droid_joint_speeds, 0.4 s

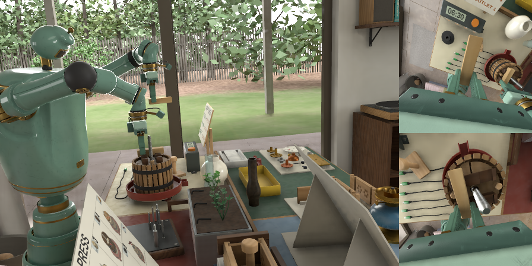R joints 115 16 -113 103 126 -83 83, 435 -36 976, 1 0 -100, 38 -92 1, 23. L joints 129 47 -100 112 152 -116 127, 422 205 1138, 0 1 -100, 41 -91 0, 23. Torso joints 319. Base. Camera 902 -1310 1332, -18 96 -22, 98 17 -7

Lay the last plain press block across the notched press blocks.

[0.00, 0.00, 0.00, -0.01, 0.02, -0.01, -0.02, 0.66, 0.00, 0.00, 0.00, 0.00, 0.00, 0.00, 0.00, 0.88, 0.000, 0.000, 0.000, 0.000]
